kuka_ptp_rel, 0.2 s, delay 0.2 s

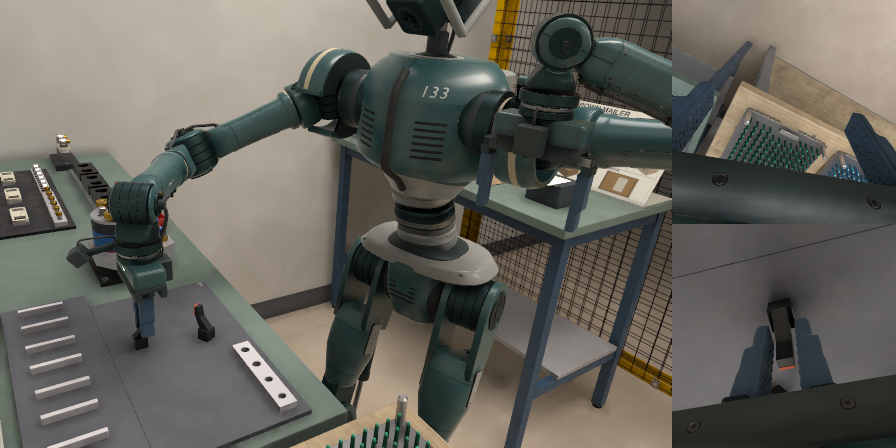R joints 63 28 -67 76 -115 93 58, 541 -174 38, 0 0 -100, -28 -96 0, 20. L joints 131 80 -94 137 -58 108 -118, 253 291 302, 0 0 -100, 0 100 0, 110. Torso joints 473. Base. Camera 934 519 536, -72 -58 -38, -64 76 6

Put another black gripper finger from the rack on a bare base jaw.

R: PTP_REL {A1 0.07, A2 0.05, A3 0.03, A4 0.08, A5 0.05, A6 0.09, A7 0.02}
R: GRIP(0.2)
